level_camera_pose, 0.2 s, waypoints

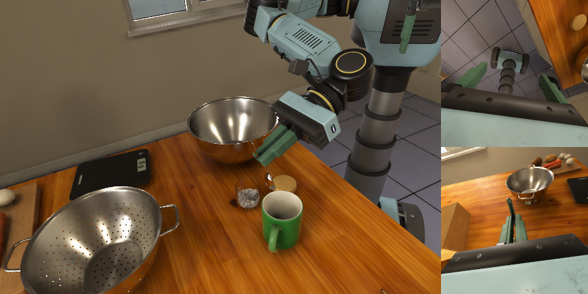R 43 296 374, -79 44 -42, -48 -1 88, 6. L 417 203 559, 0 100 0, -93 0 38, 110. Camera 511, -6 58 81, 99 11 0
R511574344421544458452499588006 L604551390500600500407500538110

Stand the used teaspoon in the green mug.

R514583340421544457451499587000
